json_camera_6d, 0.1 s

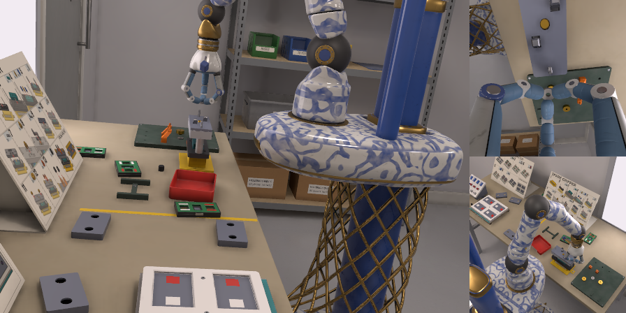R -92 -150 1460, -12 95 29, -86 -24 45, 14, tips 0 -15 132, 13 7 133, -13 7 133. Base. Camera 426, 12 -95 -29
{"arm": {"position": [-0.092, -0.150, 1.460], "rotation": [-0.497, 0.192, -0.846, -0.860, -0.244, 0.449], "gripper": 0.014, "thumb": [0.000, -0.015, 0.132], "index": [0.013, 0.007, 0.133], "middle": [-0.013, 0.007, 0.133]}, "base": [0.000, 0.000, 0.000]}

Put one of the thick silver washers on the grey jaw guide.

{"arm": {"position": [-0.095, -0.138, 1.439], "rotation": [-0.496, 0.185, -0.848, -0.860, -0.242, 0.450], "gripper": 0.000, "thumb": [0.000, -0.012, 0.130], "index": [0.009, 0.005, 0.130], "middle": [-0.008, 0.004, 0.130]}, "base": [0.000, 0.000, 0.000]}
